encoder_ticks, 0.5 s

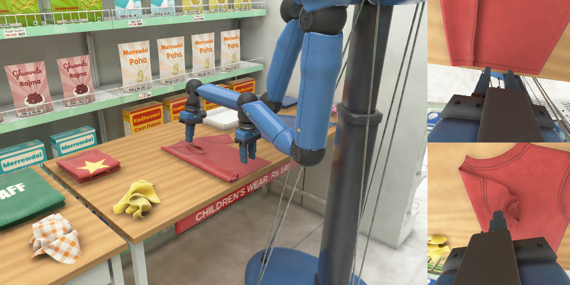R joints 9 6 100 9 -99 36, 493 -244 858, 13 14 -98, -66 -72 -19, 0. L joints -57 -5 114 3 -107 16, 244 -59 862, -3 -4 -100, -68 -73 5, 36. Torso joints 721. Base. Camera 295 1164 1454, 6 -92 -40, -100 -6 -1
2148,2114,3182,2152,917,2455,0,1396,1987,3342,2078,826,2224,36,721,0,0,2048

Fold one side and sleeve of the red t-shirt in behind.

2150,2107,3123,2176,999,2444,0,1396,1987,3341,2079,826,2224,36,721,0,0,2048
